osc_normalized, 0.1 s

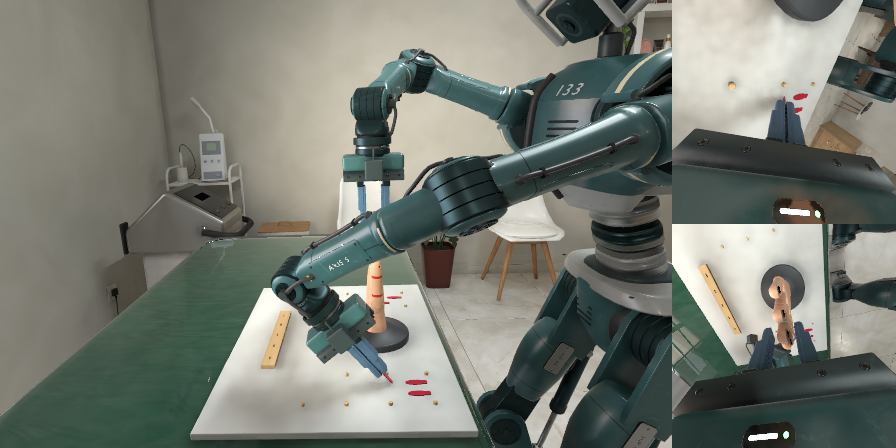R 445 15 270, 0 0 -100, -100 -1 0, 29. L 449 167 46, -63 -2 -77, -77 -3 63, 1. Base. Camera 478 810 452, 5 -97 -24, -100 -4 -4

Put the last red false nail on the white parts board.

[0.000, 0.000, 0.000, 0.000, 0.000, 0.000, 0.82, -0.002, 0.005, -0.001, 0.000, 0.000, 0.000, 0.73, 0.000, 0.000, 0.000]
